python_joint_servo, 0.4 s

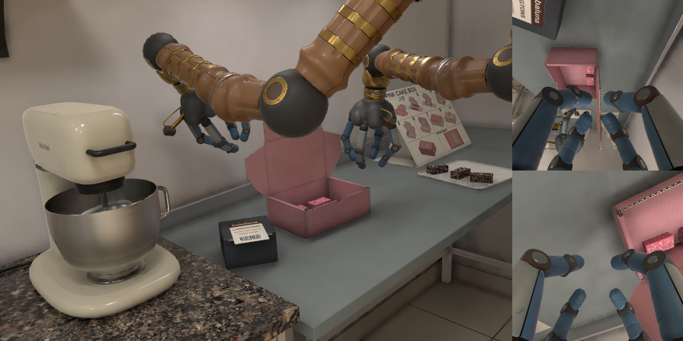R joints -95 44 106 115 -41 -87 -37, 536 -86 996, 17 -5 -98, 96 24 15, 62, tips 0 -41 179, 40 0 179, 0 40 179, -41 0 179. L joints 54 39 -55 86 69 -105 -125, 676 290 1113, -6 -57 -82, 76 50 -41, 32, tips 0 26 179, 25 0 179, 0 -26 179, -25 0 179. Torso joints 605. Base. Camera -216 995 1351, 73 -63 -27, -67 -74 -8
right.servo_j([-1.657, 0.772, 1.851, 2.004, -0.719, -1.517, -0.645])
right.gripper.move(0.062)
right.move_thumb(0.000, -0.041, 0.179)
right.move_index(0.040, 0.000, 0.179)
right.move_middle(0.000, 0.040, 0.179)
right.move_ring(-0.041, 0.000, 0.179)
left.servo_j([0.941, 0.685, -0.961, 1.508, 1.212, -1.832, -2.173])
left.gripper.move(0.032)
left.move_thumb(0.000, 0.026, 0.179)
left.move_index(0.025, 0.000, 0.179)
left.move_middle(0.000, -0.026, 0.179)
left.move_ring(-0.025, 0.000, 0.179)
torso.move(0.605)
base.move(0.000, 0.000, 0.000)

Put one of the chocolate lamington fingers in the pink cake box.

right.servo_j([-1.577, 0.799, 1.939, 2.078, -0.717, -1.548, -0.572])
right.gripper.move(0.063)
right.move_index(0.041, 0.000, 0.179)
right.move_middle(0.000, 0.042, 0.179)
right.move_ring(-0.040, 0.000, 0.179)
left.move_index(0.026, 0.000, 0.179)
left.move_middle(0.000, -0.025, 0.179)
left.move_ring(-0.026, 0.000, 0.179)
